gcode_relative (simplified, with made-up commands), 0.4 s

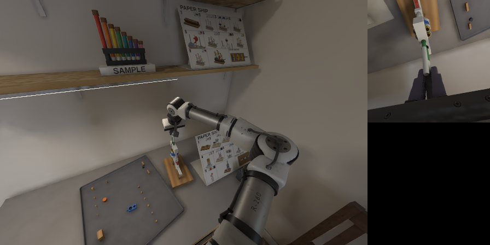R 835 65 275, 41 16 -90, -37 93 -1, 12. Base. Head 0 31. Camera 260 0 692, 85 0 -52, 0 -100 0

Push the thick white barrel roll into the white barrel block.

G91 G1 X2.7 Y0.9 Z-8.6 A0.0 B0.0 C0.0 S8.4
